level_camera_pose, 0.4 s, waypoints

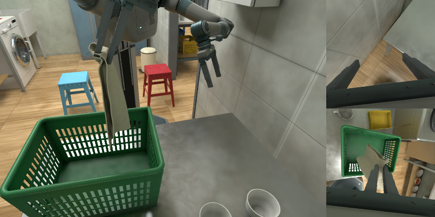R -127 139 399, -41 91 -8, -89 -42 -17, 14. L 267 437 892, 36 91 -21, -50 0 -86, 128. Camera 589, 0 57 82, 100 0 0
R468535350459591492411458483014 L567609473536591479450500414128

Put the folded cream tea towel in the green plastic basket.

R479573351464593493409463482008
